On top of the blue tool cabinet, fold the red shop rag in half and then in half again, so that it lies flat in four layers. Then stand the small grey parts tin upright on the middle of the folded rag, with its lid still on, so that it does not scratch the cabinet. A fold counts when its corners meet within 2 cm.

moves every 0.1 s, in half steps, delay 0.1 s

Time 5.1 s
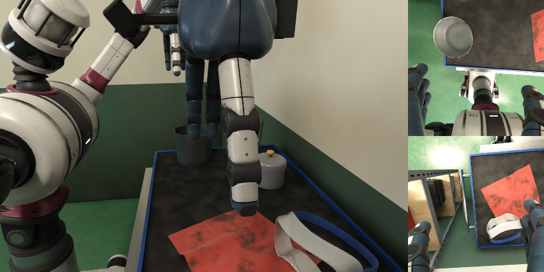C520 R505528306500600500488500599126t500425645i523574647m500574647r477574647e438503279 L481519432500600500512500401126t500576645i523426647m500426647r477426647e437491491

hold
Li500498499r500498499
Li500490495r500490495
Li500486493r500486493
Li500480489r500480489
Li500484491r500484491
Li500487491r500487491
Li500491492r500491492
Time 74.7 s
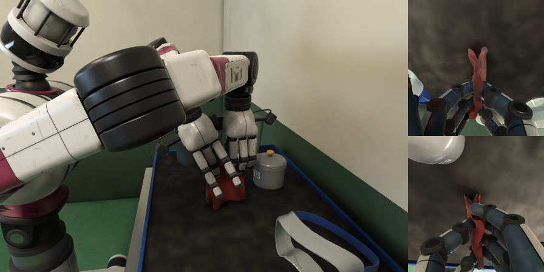C520 R519576390500600500530500405003t500492645i523501646m500512648r477504647e480519321 L505576385536593510470501595001t500511646i523406636m500492648r477412640e465514456

R500528500 L498528499i500502501m500508497r500498499
R500526500 L498528499i500503502r500497498
R500526500 L500526500r500497498
R500524500 L498522499
R501518498 L498518499
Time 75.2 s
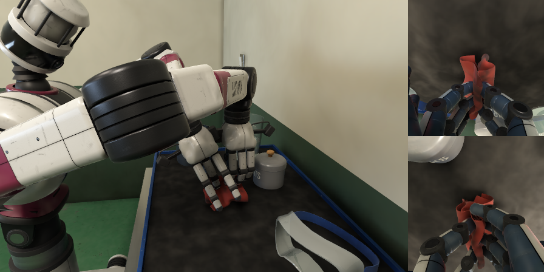C520 R519583390500600500530500405003t500492645i523501646m500512648r477503647e481522320 L505583385536593510470501595001t500511646i523409638m500492648r477411639e467517456

R500510500 L500512500
Li500499499
hold
hold
R502492501 L500492500
R499484502 L497482500
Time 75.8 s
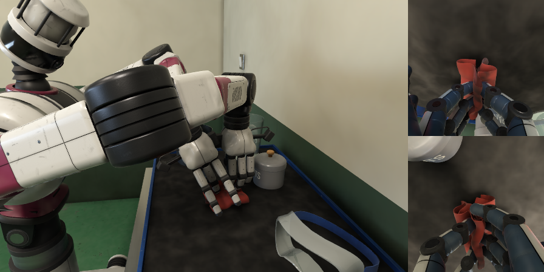C520 R518586390500600500530500405003t500492645i523501646m500512648r477503647e482523320 L505586385536593510470501595001t500511646i523409638m500492648r477410639e467518456

R496468505 L495468504503500500500
R491458508 L490458507
R485458516 L484458515
R481466526502500501500 L479466524
R475482534 L473482532
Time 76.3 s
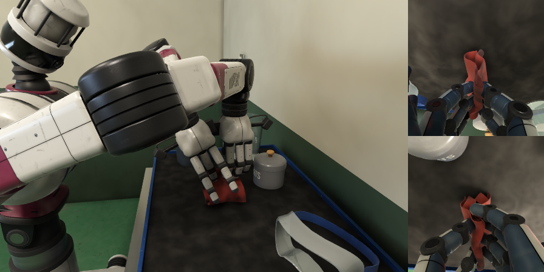C520 R517577392500600500530500405003t500492645i523501646m500512648r477504647e480519321 L503578387536593511470500595001t500511646i523409638m500492648r477410639e465514457

R471498536 L472496534i500501501m500509496
R476508532 L476508529t500492497i500502502m500510496r500501501
R484514525 L482514524i500504503m500511495r500503502
R490520520497500500500 L489520522500498500500t500493498i500503502m500508497
R494524521496500499500 L493524520496498499500t500493497i500501500m500509496r500501501
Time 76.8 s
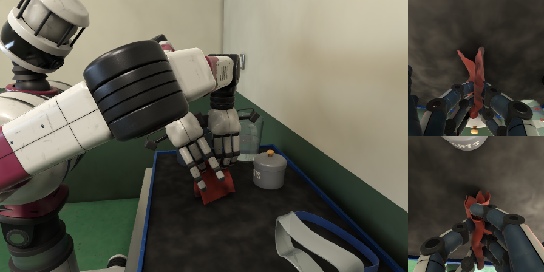C520 R510577400500600500530500405003t500492645i523501646m500512648r477504647e481518326 L497577395536593511470500595001t500511646i523410639m500492648r477411639e463511466

R494524525492500497500 L492524524491500498500i500499499m500508497r500499499
R491524528490500497500 L491524528490500497500r500498499
R490524530488500496500 L490524530488500496500i500498499m500509496r500498499
R491526528488500496500 L491526528488500496500m500508497r500498499
R492528527488500496500 L491526526487500498500
